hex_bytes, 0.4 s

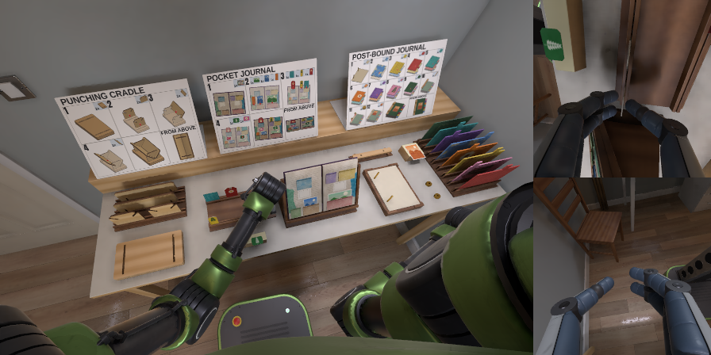R 588 706 65, 13 71 -69, -99 4 -15, 21, tips 0 -20 145, 12 18 147, -12 18 146. L 3 812 378, 7 99 -7, -24 9 97, 10, tips 0 13 144, 12 -13 146, -12 -14 146. Base. Camera 1704, 0 85 53, 100 0 0

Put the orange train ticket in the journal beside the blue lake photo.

800800800800800800D4C8008008008008008008008008007F780A812800800800E8980081681380080080080080080E800800800
